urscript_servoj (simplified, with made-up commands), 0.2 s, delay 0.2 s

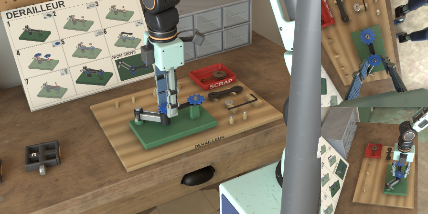R joints -21 17 -5 119 0 41 106, 438 118 980, 7 0 -100, -100 0 -7, 47. Torso joints 375. Base. Camera -425 452 1555, 79 -29 -53, -40 -91 -9
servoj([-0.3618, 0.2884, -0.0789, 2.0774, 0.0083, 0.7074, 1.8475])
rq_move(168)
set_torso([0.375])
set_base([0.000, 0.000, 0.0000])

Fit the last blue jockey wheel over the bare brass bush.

servoj([-0.3418, 0.3361, -0.0721, 2.0103, 0.0341, 0.7954, 1.8165])
rq_move(181)
set_base([0.000, 0.000, -0.0002])
